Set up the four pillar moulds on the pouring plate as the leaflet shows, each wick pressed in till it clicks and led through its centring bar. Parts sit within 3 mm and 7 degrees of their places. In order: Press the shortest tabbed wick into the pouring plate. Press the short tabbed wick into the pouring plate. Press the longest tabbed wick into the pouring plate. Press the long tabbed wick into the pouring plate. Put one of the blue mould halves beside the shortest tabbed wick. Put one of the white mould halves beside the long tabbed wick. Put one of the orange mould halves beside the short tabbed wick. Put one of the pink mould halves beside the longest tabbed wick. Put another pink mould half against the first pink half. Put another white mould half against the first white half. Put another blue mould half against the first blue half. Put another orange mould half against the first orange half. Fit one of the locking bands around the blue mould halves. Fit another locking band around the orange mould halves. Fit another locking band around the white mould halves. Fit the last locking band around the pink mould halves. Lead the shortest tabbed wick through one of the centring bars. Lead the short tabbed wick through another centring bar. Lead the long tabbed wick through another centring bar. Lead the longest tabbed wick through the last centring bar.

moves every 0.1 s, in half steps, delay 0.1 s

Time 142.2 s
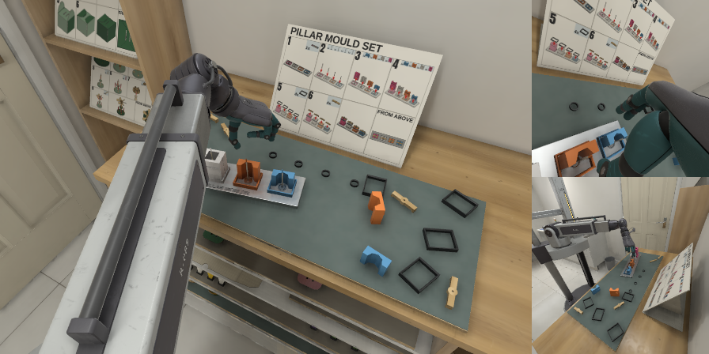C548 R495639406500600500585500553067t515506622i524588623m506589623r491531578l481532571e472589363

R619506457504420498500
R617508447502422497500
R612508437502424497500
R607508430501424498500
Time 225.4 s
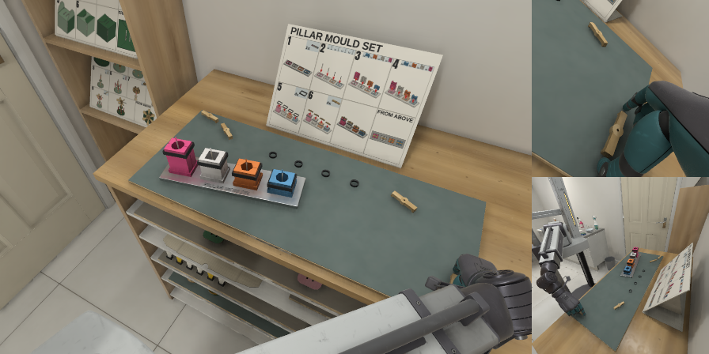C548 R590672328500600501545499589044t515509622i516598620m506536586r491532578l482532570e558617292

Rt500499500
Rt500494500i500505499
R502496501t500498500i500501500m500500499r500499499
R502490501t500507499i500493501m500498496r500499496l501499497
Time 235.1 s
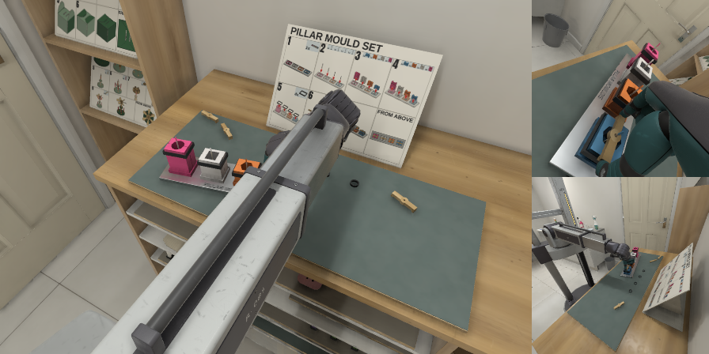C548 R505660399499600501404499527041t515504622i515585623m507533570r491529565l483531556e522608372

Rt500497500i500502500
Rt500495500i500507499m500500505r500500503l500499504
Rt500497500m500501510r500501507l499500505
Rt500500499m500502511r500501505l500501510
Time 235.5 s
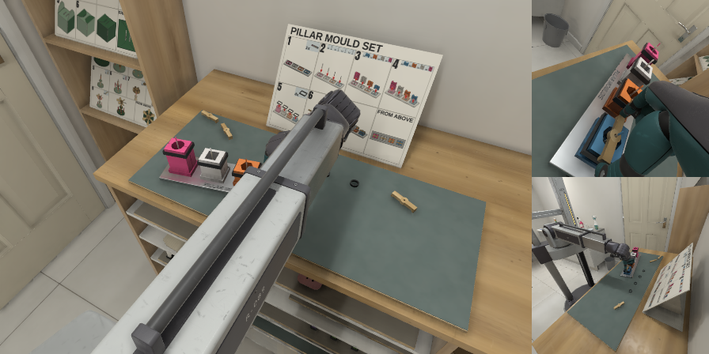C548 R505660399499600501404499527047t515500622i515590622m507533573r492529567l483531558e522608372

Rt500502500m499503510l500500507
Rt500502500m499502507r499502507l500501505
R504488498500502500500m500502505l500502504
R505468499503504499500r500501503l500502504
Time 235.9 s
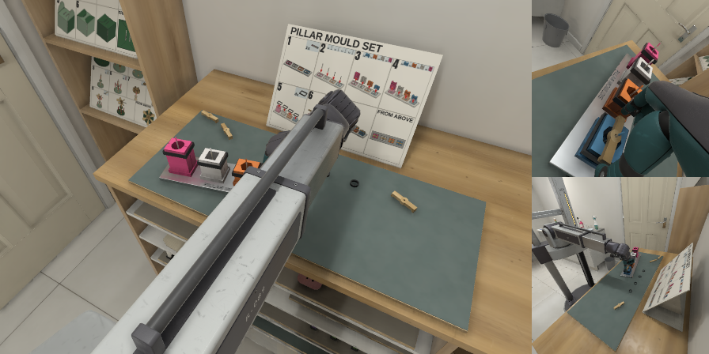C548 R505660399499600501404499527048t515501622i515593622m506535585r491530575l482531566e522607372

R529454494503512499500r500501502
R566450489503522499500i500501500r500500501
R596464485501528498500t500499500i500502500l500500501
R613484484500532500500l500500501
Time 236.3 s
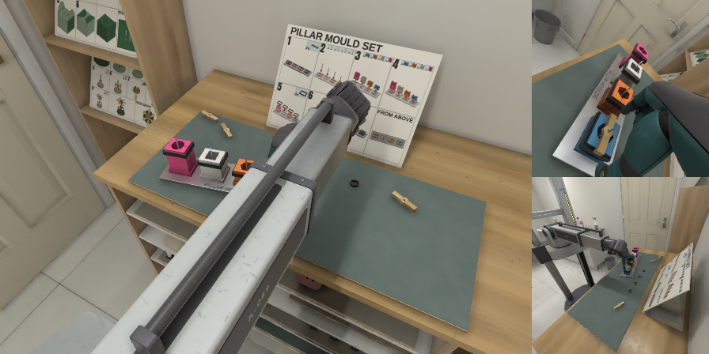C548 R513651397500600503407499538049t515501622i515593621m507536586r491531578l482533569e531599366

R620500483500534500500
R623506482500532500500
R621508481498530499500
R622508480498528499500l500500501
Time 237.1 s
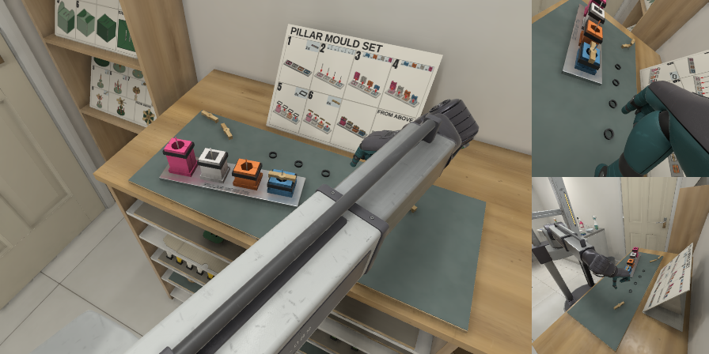C548 R563653390500600502431498573050t515501622i515594621m507536586r491531578l481532570e569603353

R591542485498516499500
R563550490498510499500
R537548496
R517538498500502500500
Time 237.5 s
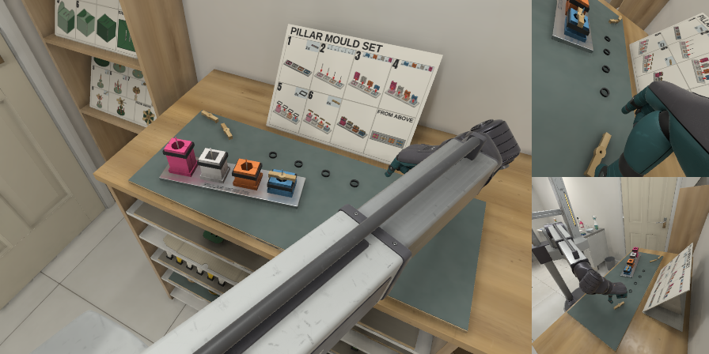C548 R579662388500600501439499579050t515501622i515594621m507536586r491531578l481532570e581611351

R505524499
hold
hold
hold
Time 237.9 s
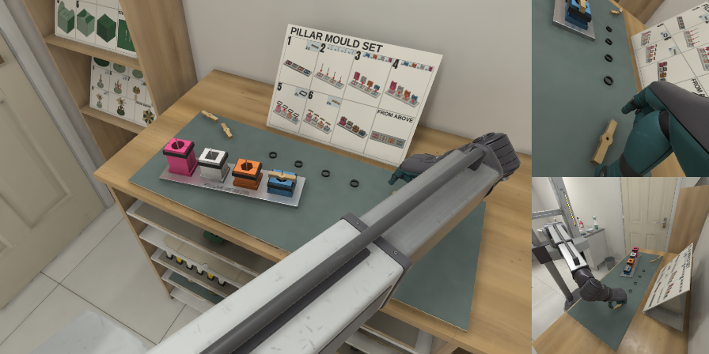C548 R581666387499600501439499579050t515501622i515594621m507536586r491531578l481532570e582613351

hold
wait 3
R500510500
R499522502t500502500i500498501
R500526500499498497500t500505500i500495501
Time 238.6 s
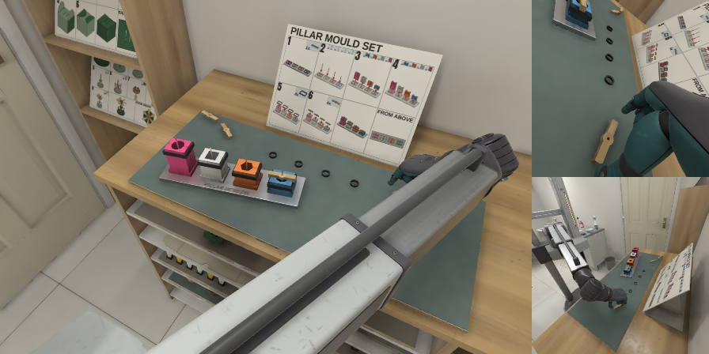C548 R580668388499600501439499579050t515501622i515594621m507536586r491531578l481532570e582615351

R502524501t500508500i500492502
R502518501500500500500t500510500i500490501
R503512499t500501500i500498500
R501506498t501505500i501495501m500499498r500499497l501500499
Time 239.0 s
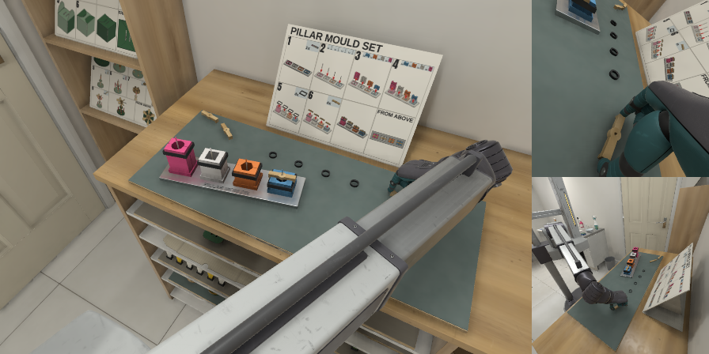C548 R580672388500600500439500579040t515507622i515588622m507536586r491531578l481532570e582618352

Rt501510500i501489501m500498496r500499496l502499496
Rm500498496r500499496
Rt501513499i500489501m500498496r500499496l502499496
Rt501515498i500488500m500498496r500499496l501499496
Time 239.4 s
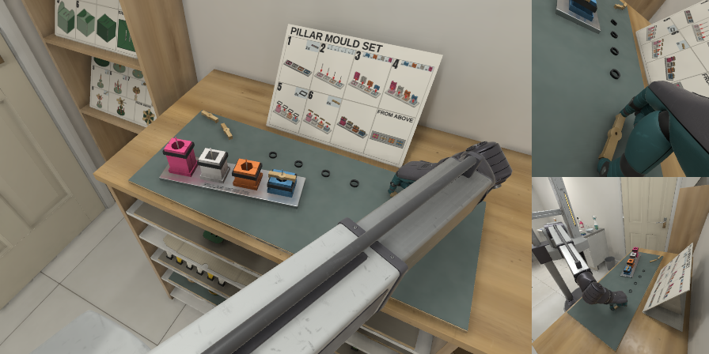C548 R580672388500600500439500579038t515507622i515586623m507534582r491530574l483531565e581619351

Rm500499496r500499496l501499496
Rt501514499m500499496r500499496l501499496
R502498501m500499496r500499496l501500496
R502492501m500499496r500499496
R500484500m500499496r500499496l500500498
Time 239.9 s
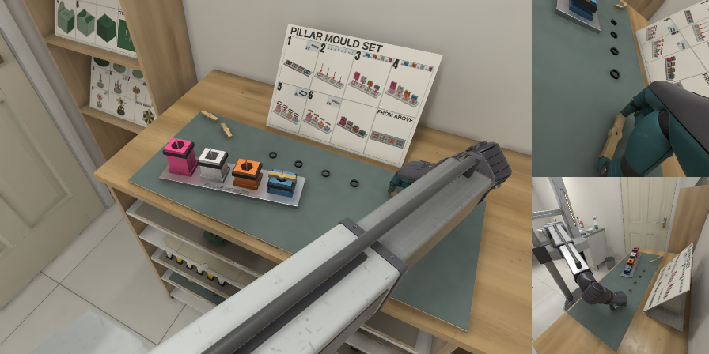C548 R580672388500600500439500579037t515508622i515586623m507532577r492529570l484530560e581618352

R501474498m500499496r500500496l500500498
R503466499
R503468499m500500497r500500497l500501499
R500478500
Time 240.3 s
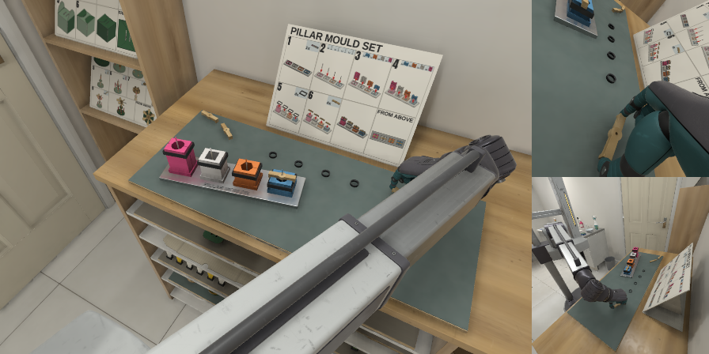C548 R580666388500600501439500579036t515508622i515586623m507531572r492528566l483530557e581613351

R500488500m500501498r500500497
hold
hold
hold
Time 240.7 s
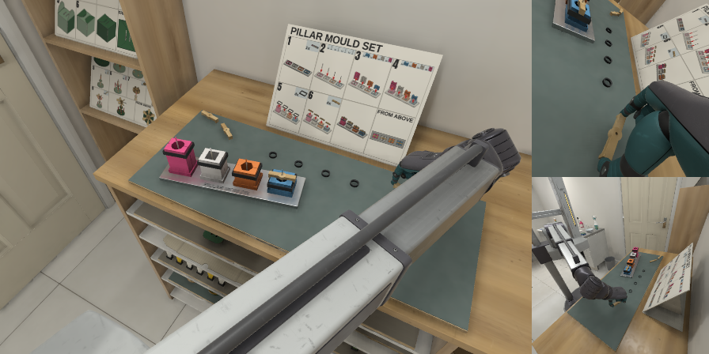C548 R580664388500600500439500579037t515508622i515586623m507532570r492528564l483531556e581612351

R495482501501498498500
R482462504501496498500
R449452508501490498500
R416454514501482498500
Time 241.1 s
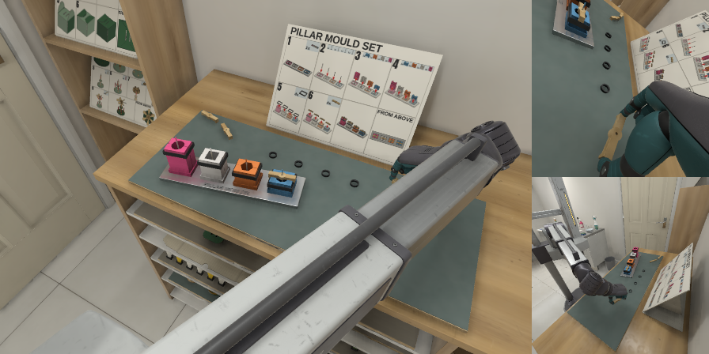C548 R575658388501600501436500577037t515508622i515586623m507532570r492528564l483531556e577606352

R392464519501476498500
R385476520503474499500
R384484522502474501500
R381486522500476500500
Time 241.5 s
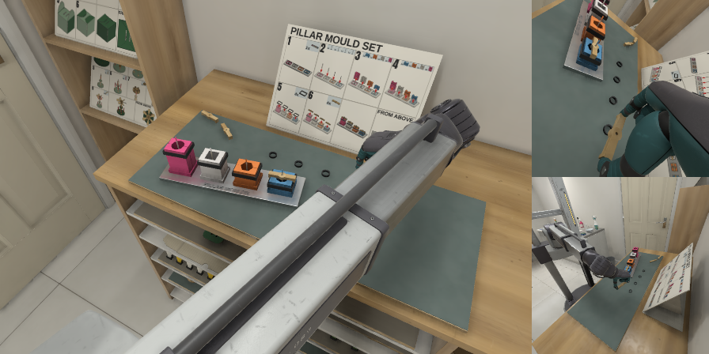C548 R552652393503600503424500565037t515508622i515586623m507532570r492528564l483531556e558601357

R381486522500476500500
R380486521502476501500
R381486522502478501500
R381488522501478503500
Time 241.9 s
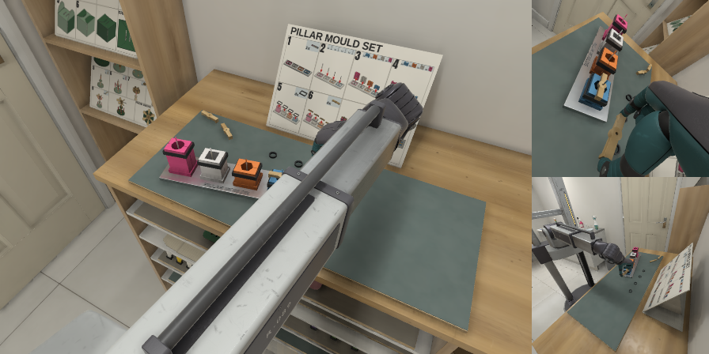C548 R527649397503600504414501551037t515508622i515586623m507532570r492528564l483531556e537598364

R381488522501480503500
R381486522501480503500
R385486520500480500500
R392488519500482500500
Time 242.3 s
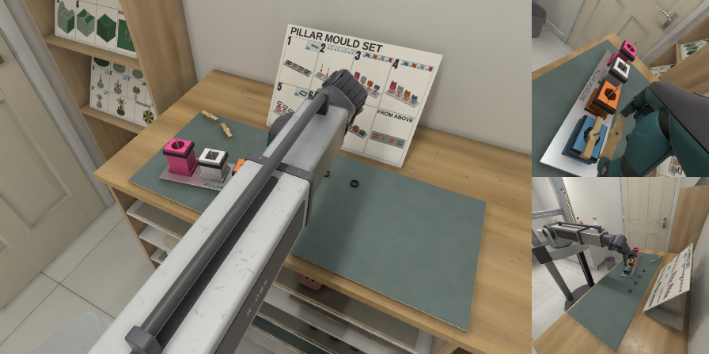C548 R501647402503600504407501538037t515508622i515586623m507532570r492528564l483531556e517596370

R407492518499486502500
R425496515497488505500
R448504510495488504500
R471510506495490504500
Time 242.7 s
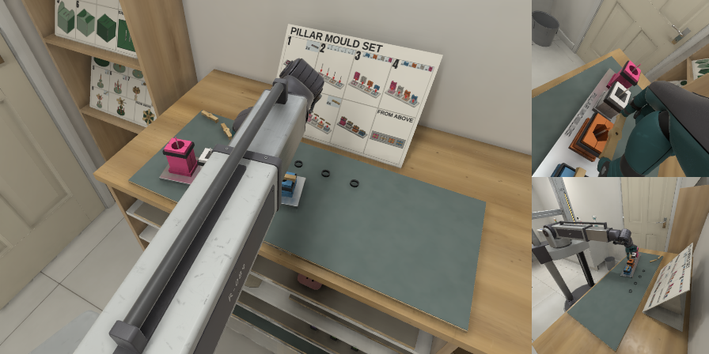C548 R485646405501600502404501528037t515508622i515586623m507532570r492528564l483531556e504595376

R491508504
R500502500498498503500
hold
R503500499
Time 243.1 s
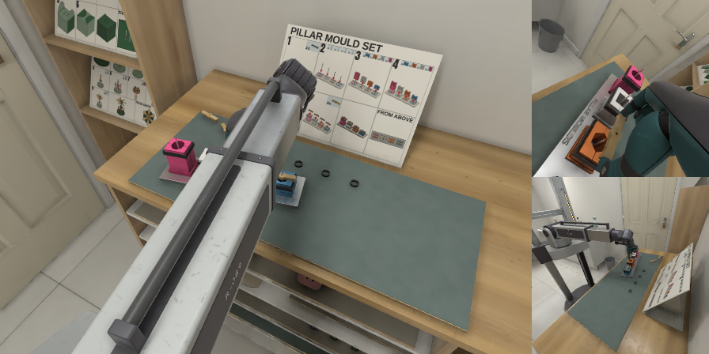C548 R483647405500600500403500526037t515508622i515586623m507532570r492528564l483531556e504597377

hold
hold
hold
R504500500
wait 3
R503504499
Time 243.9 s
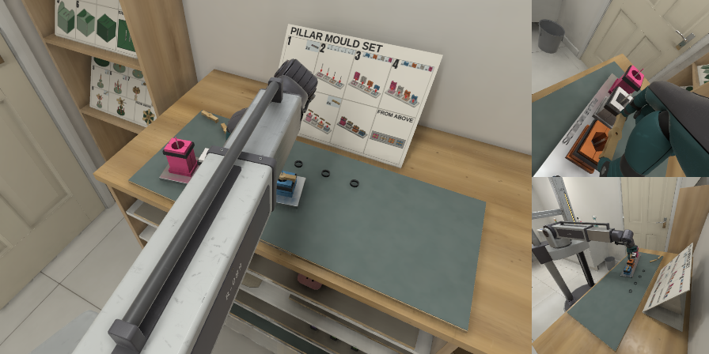C548 R483647405500600500403500526037t515508622i515586623m507532570r492528564l483531556e504597378

R503510499502502501500
R503514499
R503516499
R502518501
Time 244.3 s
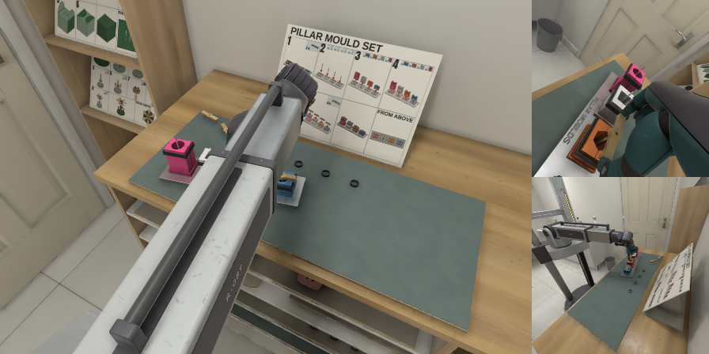C548 R483650405499600501404499527037t515508622i515586623m507532570r492528564l483531556e504599377

R502520501
R503522499
R503522499
R503518499
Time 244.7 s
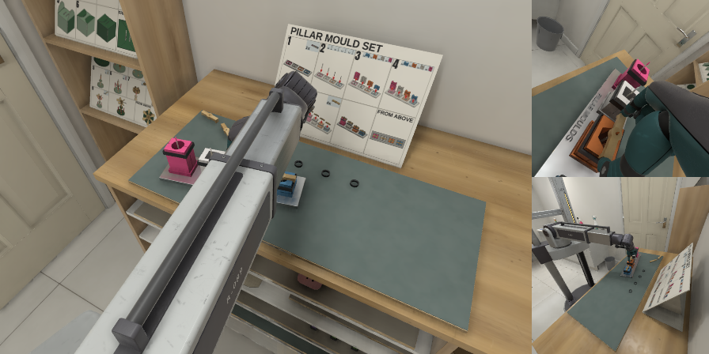C548 R483655405499600501404499527037t515508622i515586623m507532570r492528564l483531556e504603377

R501512498t500510500i501490501
R501508498t500503500i500497500r500500499
R502506501t500499500i500500499r500500501
Rr499500500
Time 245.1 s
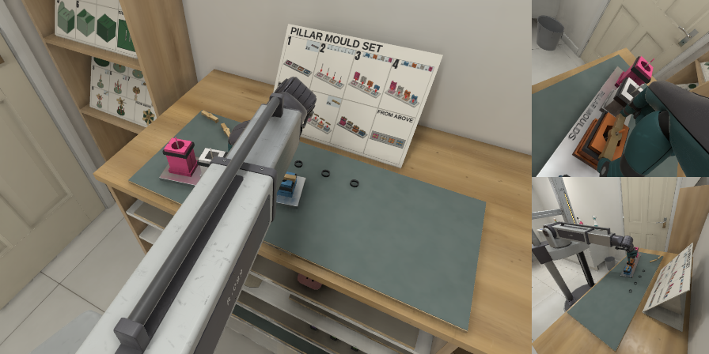C548 R483657405499600501404499527038t515506622i515587623m507532570r492528565l483531556e504605377

Rt500499500i500501500r500500499
R503500499i500501500r500500499
Rt500497500i500503500
Rt500494500i500507499m500501505r500500503l500499504
Rm500502509r500500505l499500505
Rt500497500i500503500m500502509r500502508l500500509
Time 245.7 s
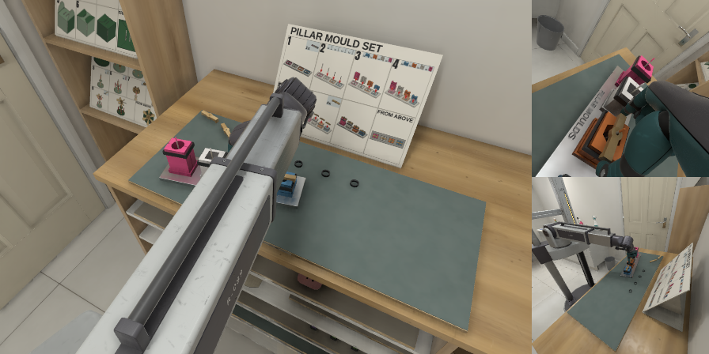C548 R483657405499600501404499527047t515501622i515592622m507533572r492528567l483531558e504605377

Rt500501500m500503509r500502506l500500505
R502496501i500499500m500502507l500500506
R504480505500502500500t500502500m500501506r499501503l500500504
R507466516500508500500r499501503l500501503
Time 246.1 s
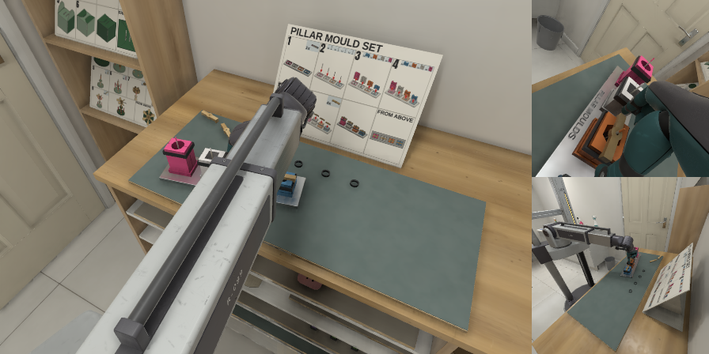C548 R483656406499600501404499527049t514501622i515593621m507536583r492530574l482531566e504604377

R516474553500528500500m500501502r500501503l500501502
R521494592500546500500i501503499r500501502l500502503
R513512618500554500500t501509500i501495501m500500499r500500499l500501501
R498524621500554500500t500498500i500502500m500500501r500500501l500501502
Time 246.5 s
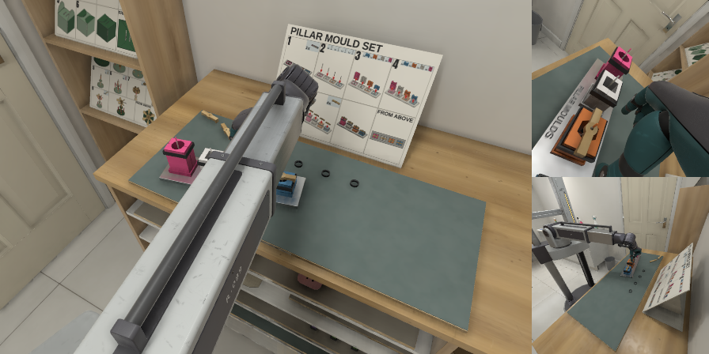C548 R486653419500600500412499548049t515502622i515594621m507536586r491531578l482532569e505602387

R478528619500552500500i500503500
R461530613503550499500t500497500i499500500
R442530603503546499500t500498500i499500500
R429530588503542499500i500499500
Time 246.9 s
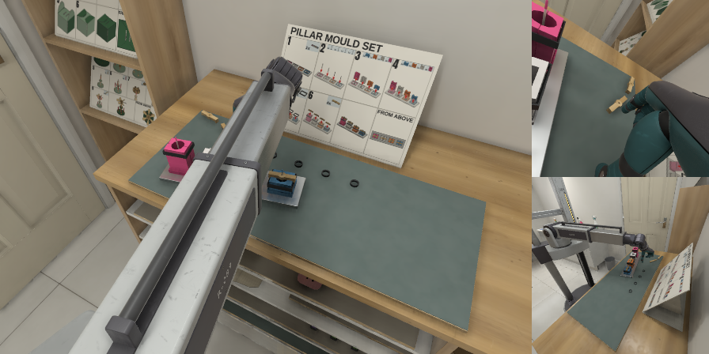C548 R480658443500600499435500576049t515502622i515594621m507536587r491531579l482532570e494607402

R429526568503534499500r500500499
R437524549503526499500
R457524531503516499500i500501500
R475522516503510499500
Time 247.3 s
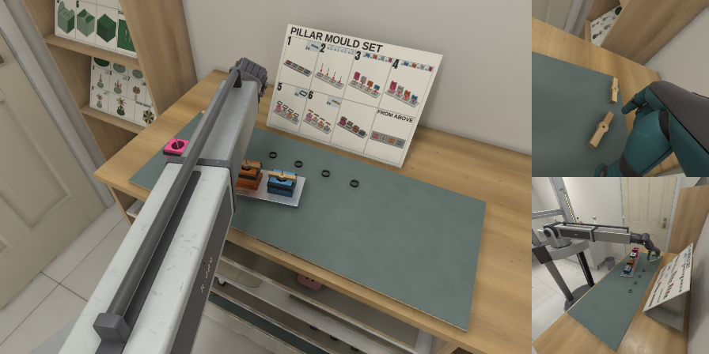C548 R467664456500600500454500589050t515501622i515594621m507536587r491531578l482532570e480612409

R490512506
hold
hold
R503500499
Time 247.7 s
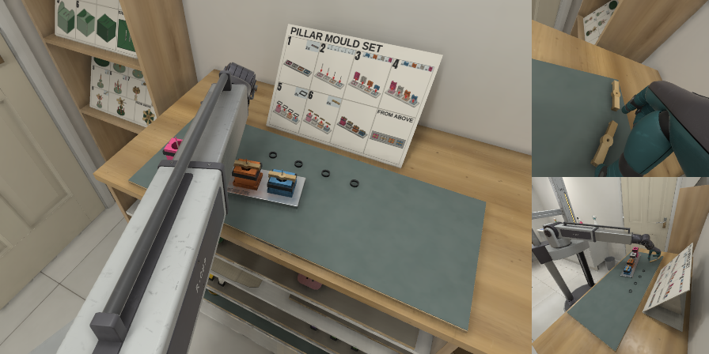C548 R464666458500600501456499590051t515500622i515595621m507536587r491531578l482532570e478613409

R503502499
R505510499
R507520499t500501500i500498501
R505524499t500505500i500495501
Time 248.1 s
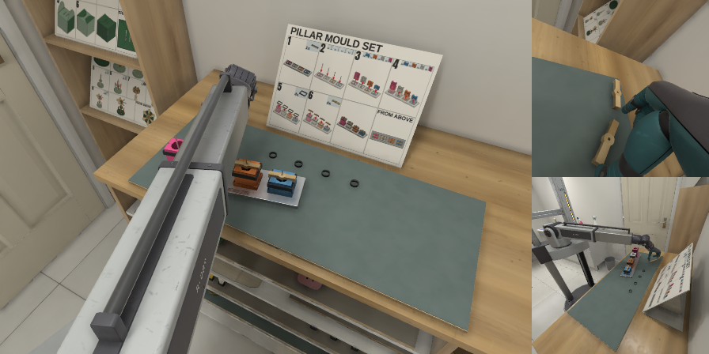C548 R465668458500600501456499590050t515500622i515595621m507536587r491531578l482532570e478615409

R504522498t501508500i500492502
R503516499t501510500i500490502
R503510499500498500500t500504500i500499500
R503506499t500504500i500496501m500499498r500500498l501500499
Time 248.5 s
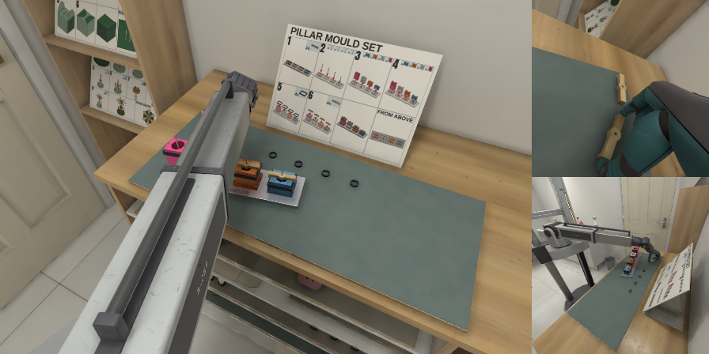C548 R465672458500600501456499590040t515507622i515587622m507536587r491531578l482532570e479618409

Rt500509500i501491501m500498496r500499496l501499496
Rt500511499i501488501m500498496l502499496
Rt500513499i500487501m500498496r500499496l502499496
Rt500514499m500498496r500499496l501499496
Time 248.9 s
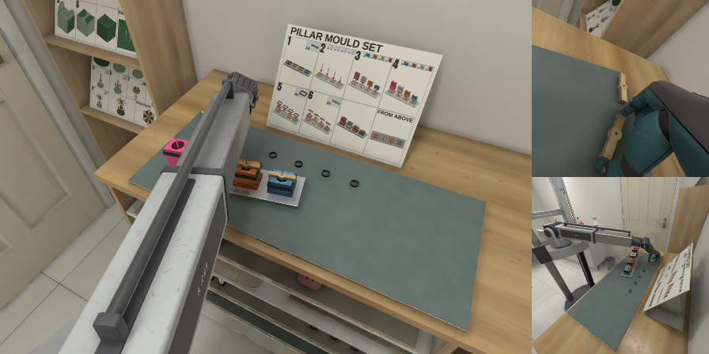C548 R465672458500600501455500589038t515508622i515586623m507534583r492530575l483531566e479619409

Rm500498496r500499496l501499496
Rm500499496r500499496l501499496
R503500499m500499496r500499496l501500496
R502494501m500499496r500499496
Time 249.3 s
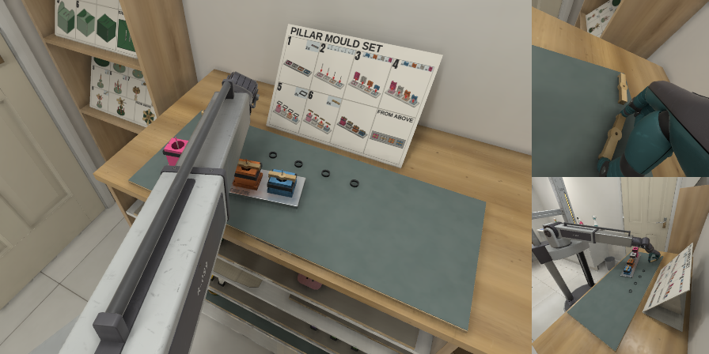C548 R465672458500600501455500589037t515507622i515586623m507532578r492529570l484530560e479618409

R502484501m500499496r500499496l500500498
R503472499m500499496r500499496l500500498
R503466499
R503468499t501514499m500500497r500500497l500501499
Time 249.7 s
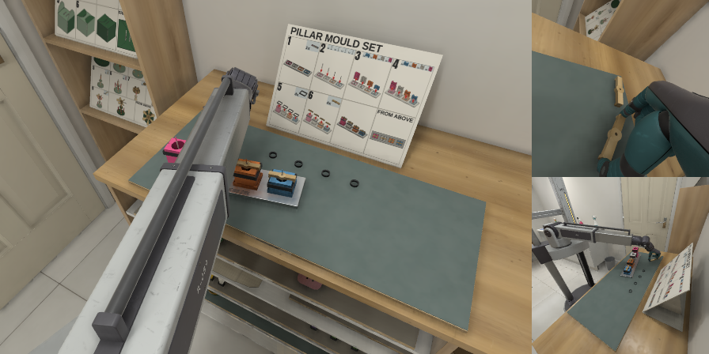C548 R465667458500600501455499589036t515507622i515585623m507531573r492528566l484530557e479614409

R503476499
hold
R502496501m500501498r500501498
hold
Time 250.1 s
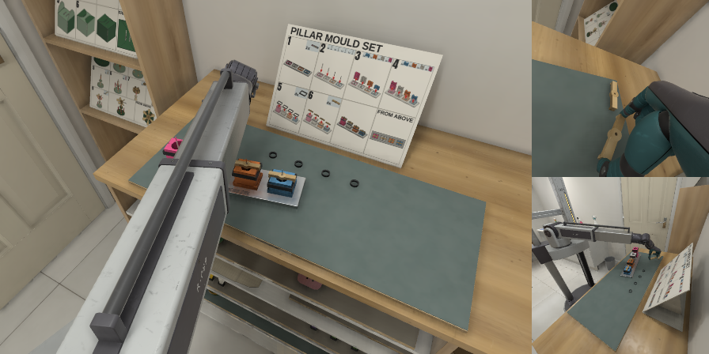C548 R465665458500600501455499589037t515507622i515585623m507532570r492529565l483531556e479612409

hold
R502484485499492502500
R500468468501480503500
R496456438502460501500
R495452412500446500500
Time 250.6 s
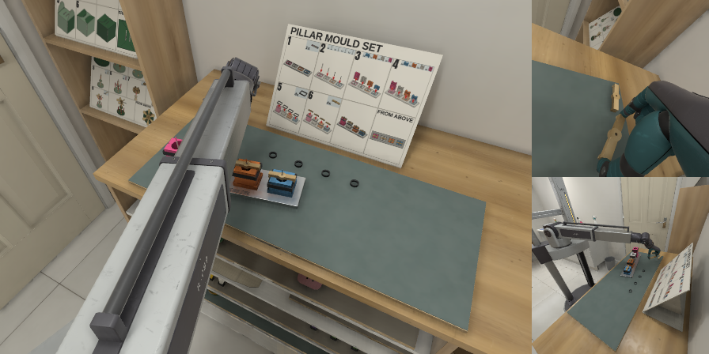C548 R465660453499600501447499585037t515507622i515585623m507532569r492529565l483531556e481607405

R492448397499438502500
R493446390499438502500
R493448390497442501500
R493450395497448501500
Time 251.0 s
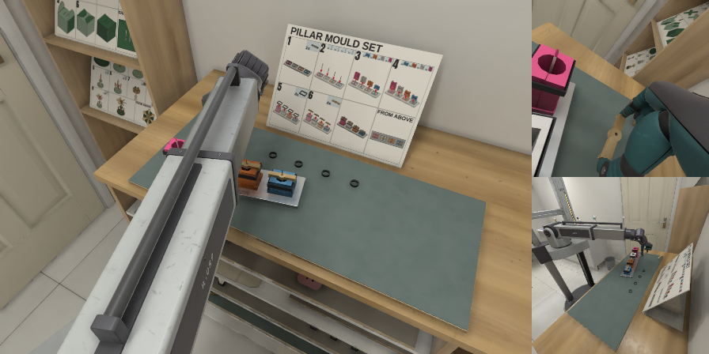C548 R463650432500600502417499555037t515507622i515585623m507532569r492529565l483531556e485598393

R494460409497456501500
R497470425497466501500
R497486448497478501500
R500498468497488501500
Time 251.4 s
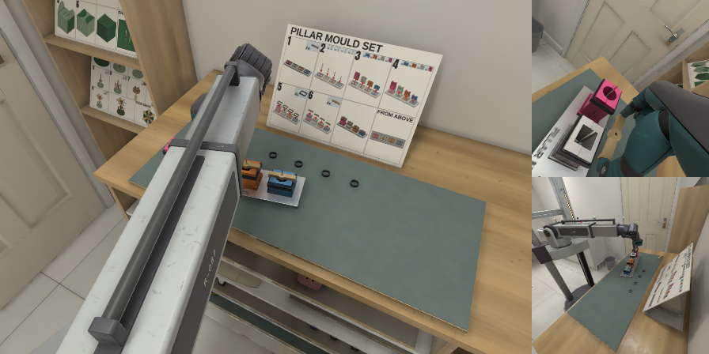C548 R461643414500600501405499530037t515507622i515585623m507532569r492529565l483531556e485593384

R502504485497494501500
hold
hold
hold
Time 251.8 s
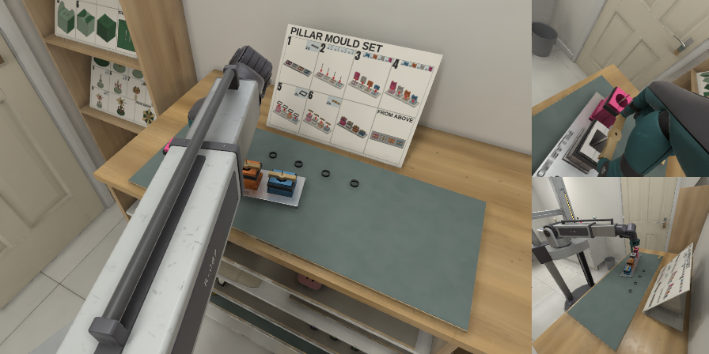C548 R461643412499600501403499526037t515507622i515585623m507532569r492529565l483531556e486593383

R502506501498498503500
R499514502497496505500t499514499i501489501r500500498
R499516502
R502516501
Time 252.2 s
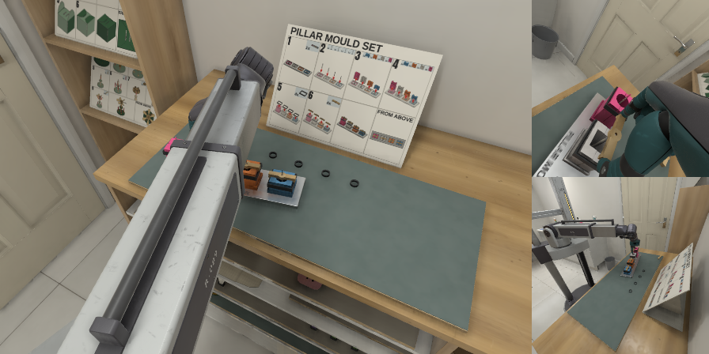C548 R461645412497600499403497524037t514507622i515585623m507532569r492529564l483531556e486596384

R503518499
R503522499
R503522499t502514499
R503522499
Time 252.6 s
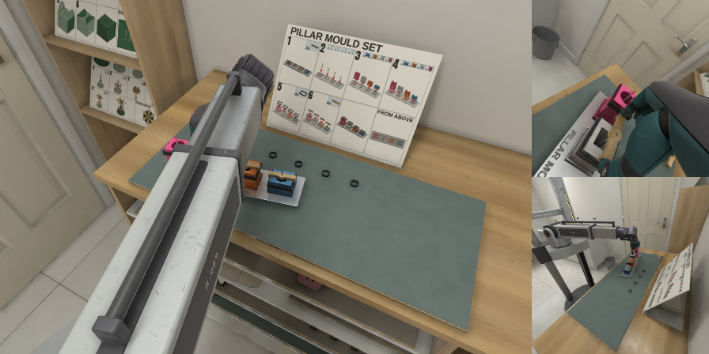C548 R461649412497600499403497524037t514507622i515585623m507532569r492529564l483531556e486599384

R503518499
R503512499t501511499i500492500
R503506499t500504500i500497500r500500499
R503504499t499500500i500501500r499500500
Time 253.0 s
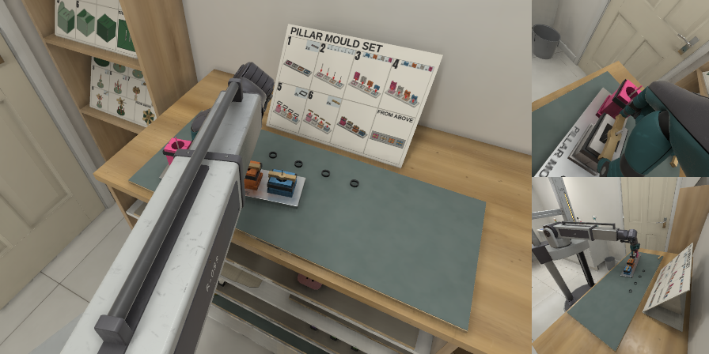C548 R461652412497600499403497524038t515506622i515585623m507532569r492529564l483531556e486602384

Rt499500500r499500500
R502502501t499499500i500501500r500500499
Rt500499500i500501500r501500500
Rt500497500i500503500
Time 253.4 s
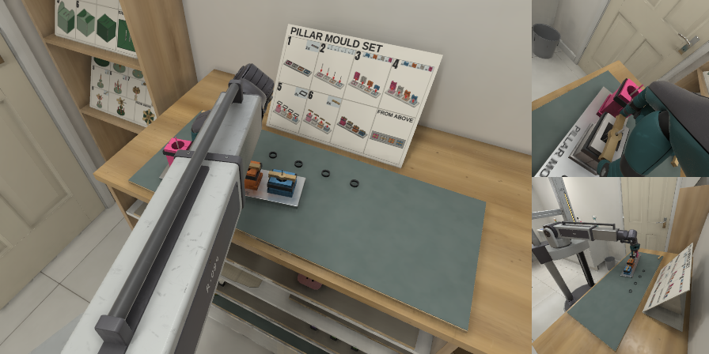C548 R461653412497600499403498524040t514505622i515587623m507532569r492529564l483531556e486602384

Rt500495500i500506499m500501505r500500503l500499504
Rt501496500m500502509r499501506l499500505
Rt501499500m500502509l499501509
Rt501502500m500503509l500501508
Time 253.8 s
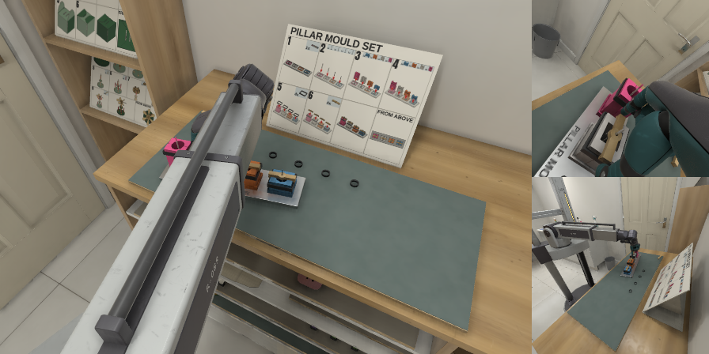C548 R461653412497600499403497524048t514500622i515592622m507533576r492529569l482531560e486602384

R503496499m499502508r500501503l500500504
R509478500499502502500m499502507r500501503l500501502
R523458504500504500500r499501503l500501502
R561456514500512500500r499501503l500501502
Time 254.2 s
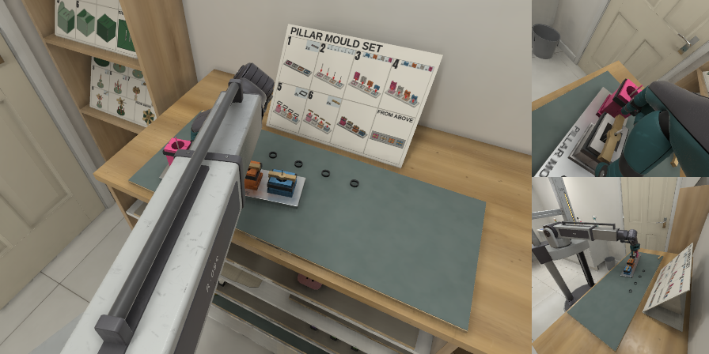C548 R462650412497600499403497525048t515502622i515593621m506536586r492530574l482532566e488599384

R599466524500520500500r499501503l500501502
R625480532500524500500l500501502
R634488532501524498500r500500502
R634494532499522497500
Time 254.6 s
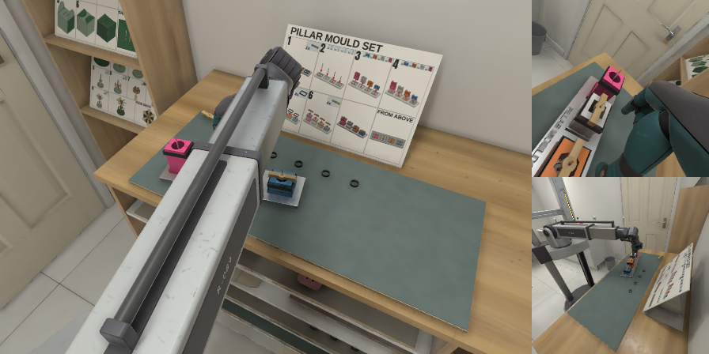C548 R482644417497600499408497538048t515502622i515593621m506536586r491532577l481533568e507594387

R627496531499520497500
R613498528501516498500l501500502
R591502522501512498500
R563508515501508498500l500500501
